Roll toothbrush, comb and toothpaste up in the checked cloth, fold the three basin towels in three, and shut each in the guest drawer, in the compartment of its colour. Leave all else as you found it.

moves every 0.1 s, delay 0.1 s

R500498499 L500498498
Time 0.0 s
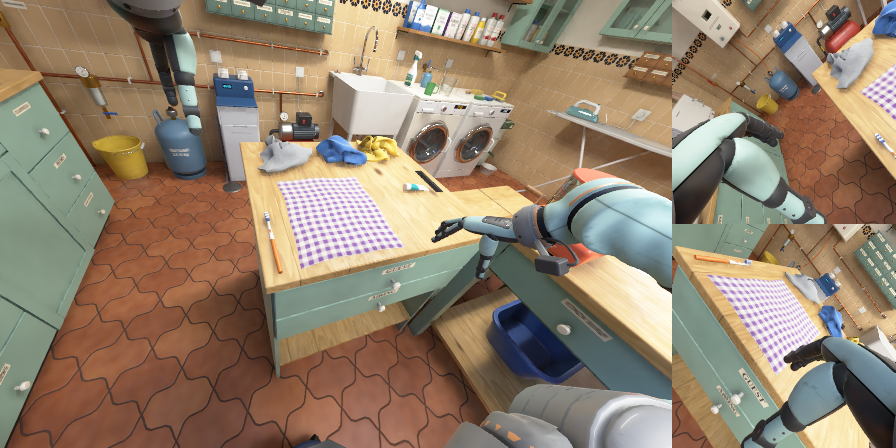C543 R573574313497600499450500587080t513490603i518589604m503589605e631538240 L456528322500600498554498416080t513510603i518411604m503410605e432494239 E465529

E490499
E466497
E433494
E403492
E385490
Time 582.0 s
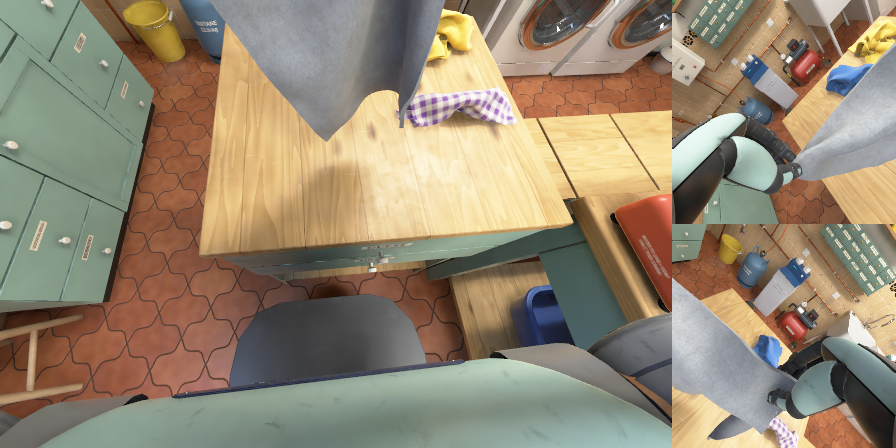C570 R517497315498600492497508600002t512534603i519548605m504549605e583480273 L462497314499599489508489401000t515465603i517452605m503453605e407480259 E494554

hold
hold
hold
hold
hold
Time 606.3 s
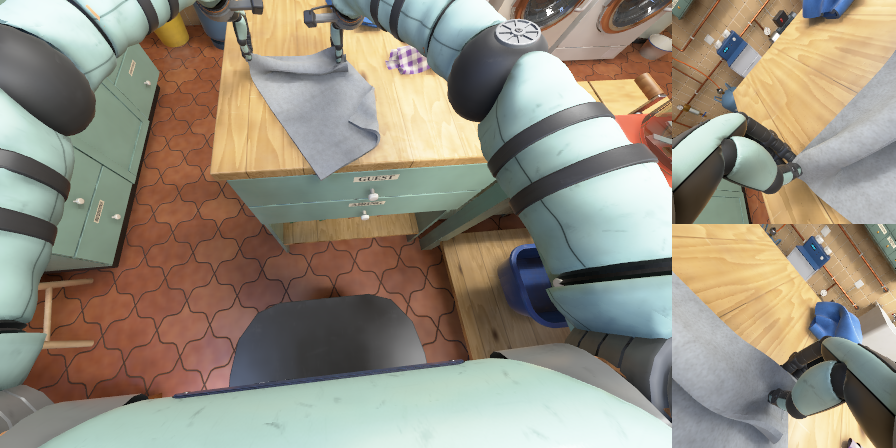C570 R506593389498600496497504600001t512534603i519548605m504549605e546542306 L450589387500599490508490401000t515465603i517452605m503453605e428539297 E494554

Rt501496500i499502499m499501499
Rt501493501i500504500m499503499
Rt502492501i500504500m500503499
Rt502492501i500503500
Rt501490501i500505500m500504500
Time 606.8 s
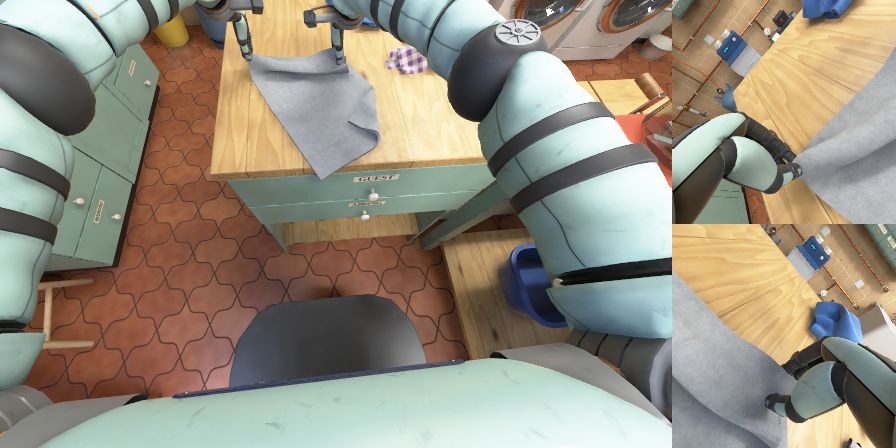C570 R506593389498600496497504600011t512528604i518552605m503552605e546542306 L450589387500599490508490401000t515465603i517452605m503453605e428539297 E494554

Rt501491500
Rt500492500i500503500
hold
Rt500493500i500503500m500504500
hold
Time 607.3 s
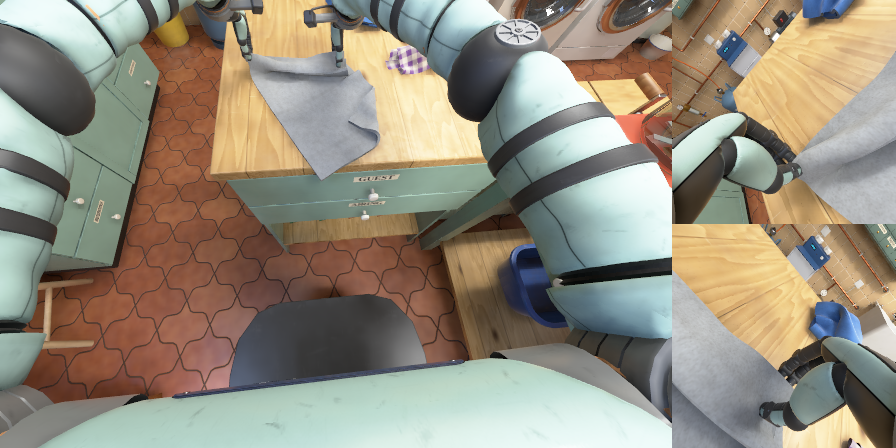C570 R506593389498600496497504600024t513519604i518556605m503556605e546542306 L450589387500599490508490401000t515465603i517452605m503453605e428539297 E494554

Rt500492500i500506500m500506500
hold
Rt500495500
hold
Rt500499500
Rt500501500
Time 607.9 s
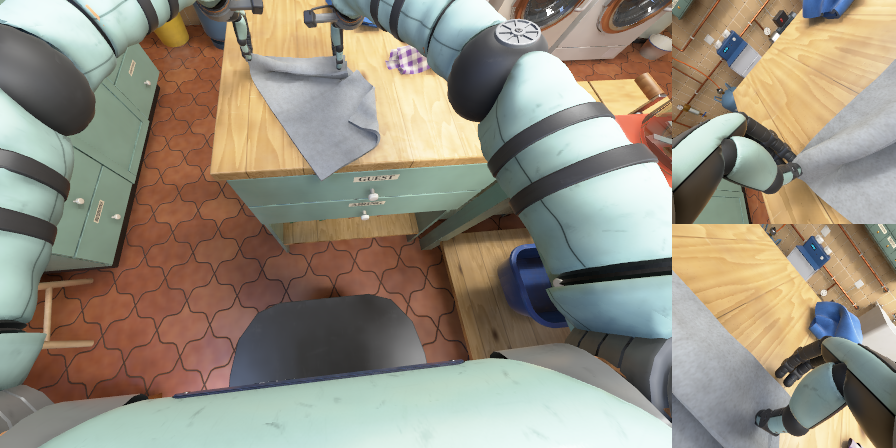C570 R506593389498600496497504600038t513512604i518563605m503562605e546542306 L450589387500599490508490401000t515465603i517452605m503453605e428539297 E494554

Rt500502500
Rt500503501
Rt500503501
Rt500503501
Rt500503500
R502498495501500500500t500503500
Rt500503500
R502498496
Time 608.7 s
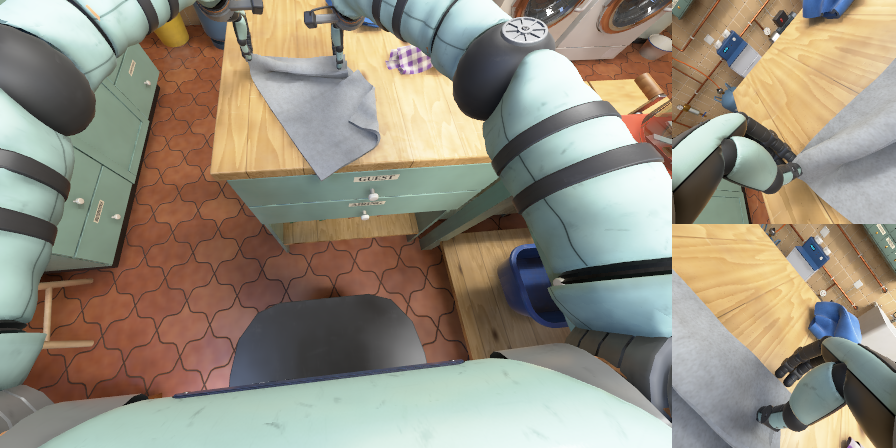C570 R507593389498600497497503600034t513515605i518563605m503562605e547541306 L450589387500599490508490401000t515465603i517452605m503453605e428539297 E494554

hold
Rt500501499
R501499497
R501499495 L501498496 B501500500
R502498492 L501498493 B504500500
R502498490t499500500 L501499490 B507500500
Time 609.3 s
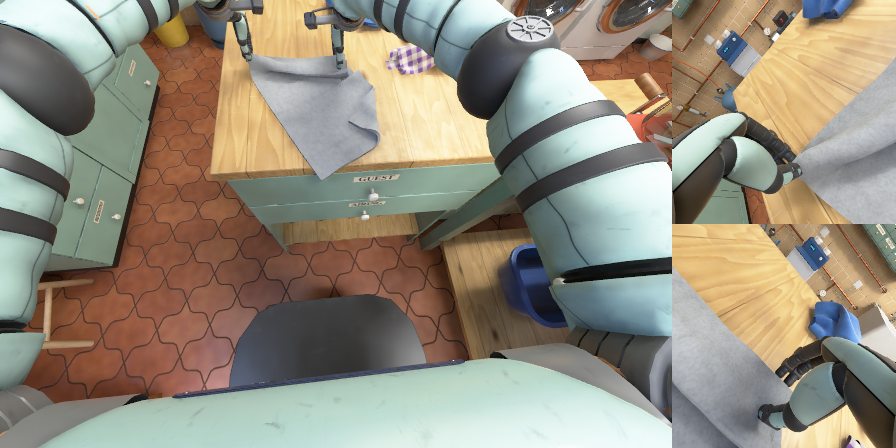C570 R507593388498600497497503600032t513517604i518563605m503562605e549541307 L450589387500599490508490401000t515465603i517452605m503453605e428539297 E494554

R501500488t499499500 L501499488 B510500500
R501500486e513494501 L501499486 B512500500
R502498486 L501498486 B513500500
R502497486t500498500 L501498486 B512500500
R502498487t500498501 L501497487 B511500500
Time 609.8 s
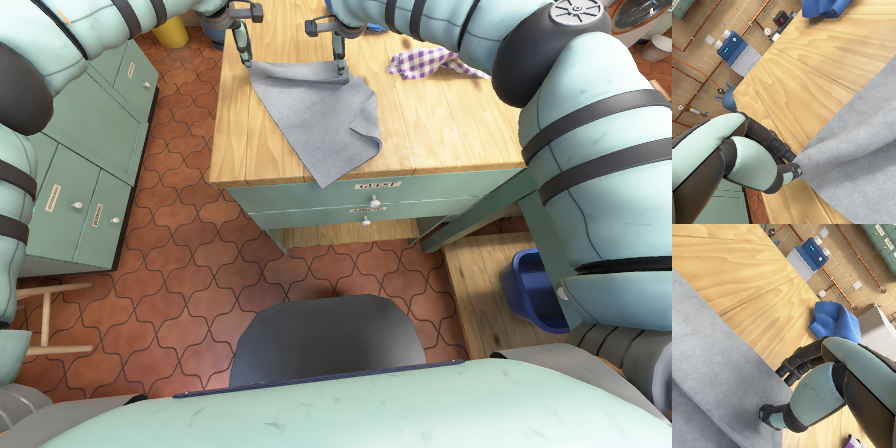C570 R507593382498600498497502600033t512517604i518563605m503562605e558537307 L451589381500600490508490401000t515465603i517452605m503453605e419537295 E494554

R501498489 L501497489 B509500499
R501498492 L501498493 B506500499
L500498496
hold
hold
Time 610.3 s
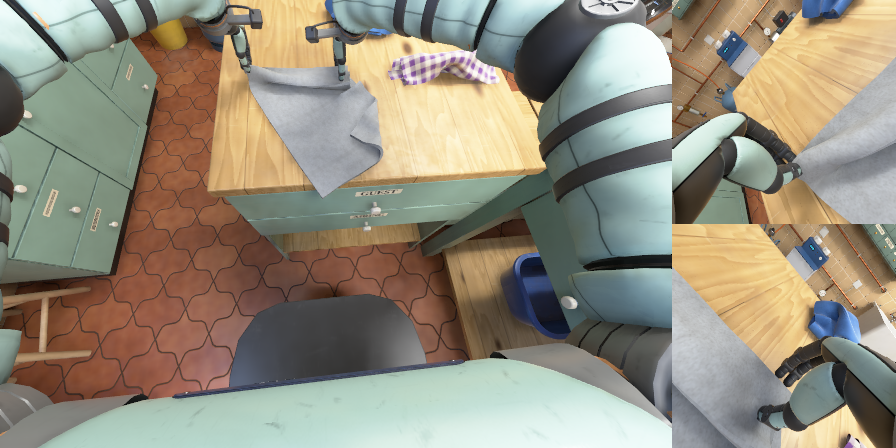C570 R508593378498600497497503600034t513516605i518563605m503562605e562536306 L451589377500599490508490401000t515465603i517452605m503453605e415535293 E494554

hold
hold
R500498500495500500500
R499496501490500499500t500502499
R497495502489500499500t500501499i500499500m500499500
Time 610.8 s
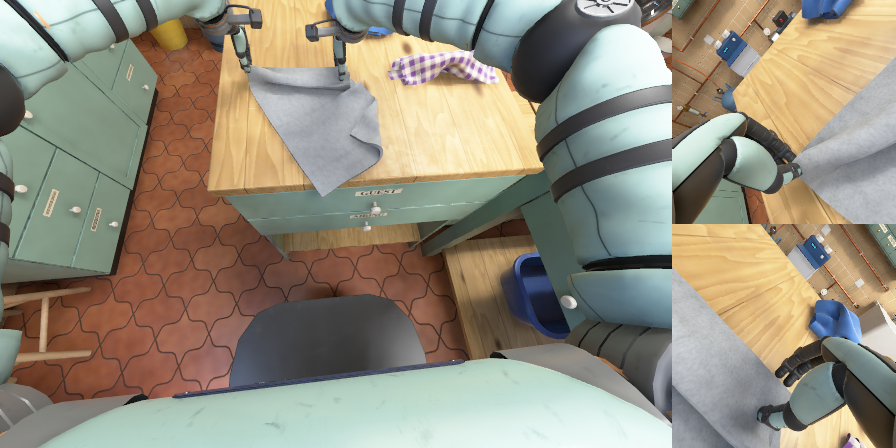C570 R507592378498600494497506600034t513515605i518563605m503562605e560536307 L451589377500599490508490401000t515465603i517452605m503453605e415536293 E494554

R498494501490500499500t500503500i500498500m500498500
R500496497494500499500t500505500i500497500
R501497495t501513498i499493499m500497499
R501498495t500502500i500497500m500498500
R501498495t500505499i500496500m500497500
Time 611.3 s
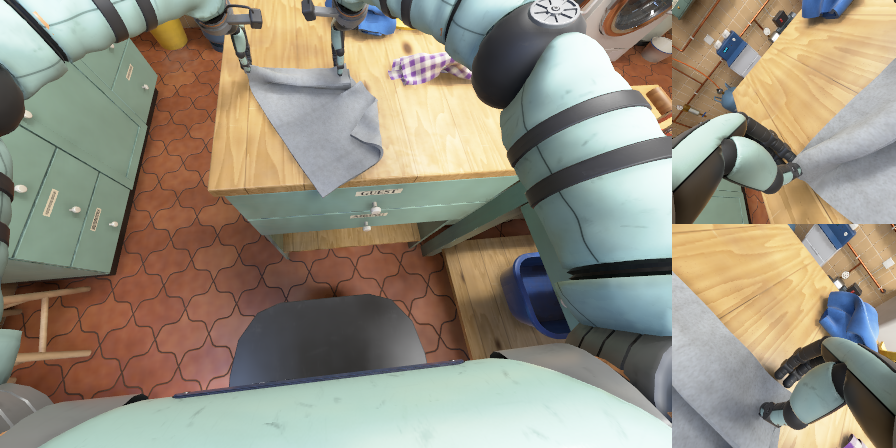C570 R507590378499598479497521598026t513521604i518559605m503560605e551538307 L451589377500599490508490401000t515465603i517452605m503453605e415536293 E494554

R501499494t499497501i500500501m500499501
R501498494t500501500i500499500
Rt501509498i500494499m500497499
Rt500503500i500496500m500495500
Rt500501500i500498500m500498500
